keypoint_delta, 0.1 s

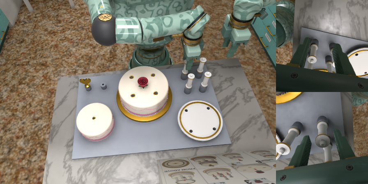R 160 668 559, 0 100 0, -8 0 100, 44. L 306 604 561, 0 100 0, 8 0 -100, 44. Base. Camera 784, -5 84 53, 100 6 0

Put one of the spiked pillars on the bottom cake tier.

R500499500497501530502501472 L500500500 B500500500
